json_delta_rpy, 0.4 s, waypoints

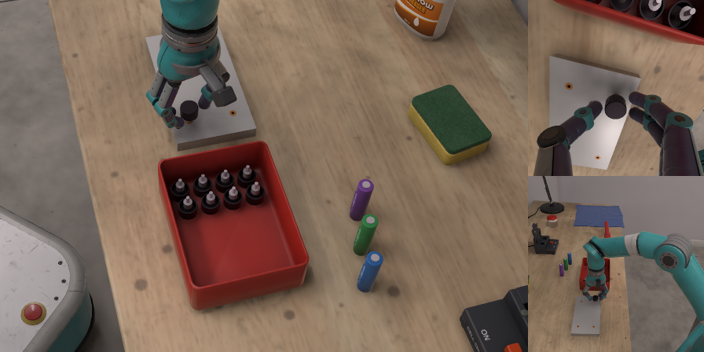R 171 -440 44, 0 0 -100, -89 46 0, 27, tips 0 -22 122, 10 20 123, -10 20 123. Camera -379 -769 832, 53 21 -82, 47 -88 8

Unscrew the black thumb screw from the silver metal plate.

{"arm": {"position": {"x": 0.7, "y": 0.0, "z": -0.6}, "rotation": {"roll": 0.0, "pitch": -0.1, "yaw": -51.6}, "grip": 0.26, "thumb": {"thumb_x": 0.0, "thumb_y": -0.1, "thumb_z": 0.0}, "index": {"index_x": 0.0, "index_y": -1.1, "index_z": -0.1}, "middle": {"middle_x": 0.0, "middle_y": -0.7, "middle_z": -0.1}}}
